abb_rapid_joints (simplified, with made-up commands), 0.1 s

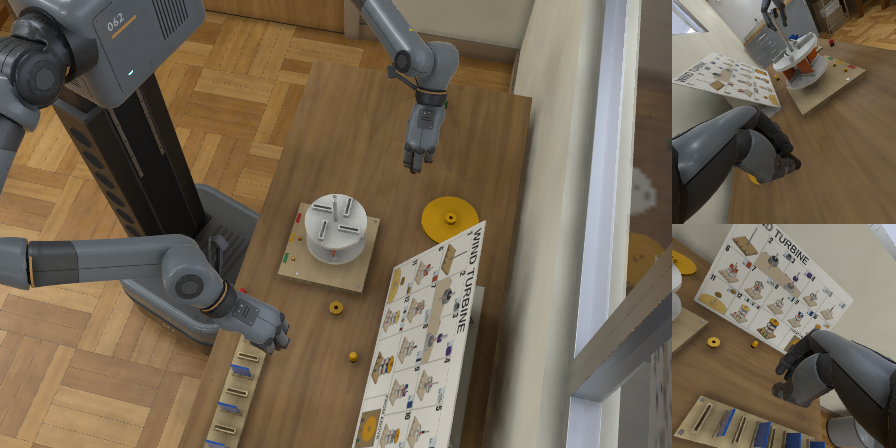R joints 14 73 -43 119 31 -45 51, 535 -274 157, 3 0 -100, 98 19 3, 11, tips 17 33 124, 25 61 124, 6 61 125, -13 40 66. L joints 21 53 -33 94 85 -56 -50, 546 237 90, 2 -3 -100, -37 93 -4, 9, tips 16 -34 124, 24 -58 125, 6 -59 124, -13 -41 59. Torso joints 756. Base. Camera 904 -566 1337, -29 40 -87, 84 55 -2
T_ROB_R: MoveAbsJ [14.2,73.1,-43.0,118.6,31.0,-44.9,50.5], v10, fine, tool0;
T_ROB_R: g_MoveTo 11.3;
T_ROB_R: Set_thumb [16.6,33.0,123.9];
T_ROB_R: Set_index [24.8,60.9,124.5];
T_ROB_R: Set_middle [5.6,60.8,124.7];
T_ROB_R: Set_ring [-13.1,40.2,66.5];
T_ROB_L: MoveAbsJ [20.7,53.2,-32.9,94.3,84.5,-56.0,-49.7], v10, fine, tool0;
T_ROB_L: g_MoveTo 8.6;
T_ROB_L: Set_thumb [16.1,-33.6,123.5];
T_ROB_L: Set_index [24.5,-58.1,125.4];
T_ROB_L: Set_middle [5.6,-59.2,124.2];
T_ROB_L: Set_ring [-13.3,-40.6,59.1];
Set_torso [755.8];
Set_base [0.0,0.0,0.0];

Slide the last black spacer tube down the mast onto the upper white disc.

T_ROB_R: g_MoveTo 11.6;
T_ROB_R: Set_thumb [16.7,33.0,123.9];
T_ROB_R: Set_index [24.7,61.5,124.4];
T_ROB_R: Set_middle [5.6,60.7,124.7];
T_ROB_R: Set_ring [-13.2,40.0,66.2];
T_ROB_L: MoveAbsJ [21.7,54.0,-33.3,102.6,81.5,-57.3,-40.8], v400, fine, tool0;
T_ROB_L: g_MoveTo 0.0;
T_ROB_L: Set_thumb [18.4,-48.5,118.8];
T_ROB_L: Set_index [23.5,-49.5,122.5];
T_ROB_L: Set_middle [5.6,-53.5,121.8];
T_ROB_L: Set_ring [-13.3,-40.6,58.1];
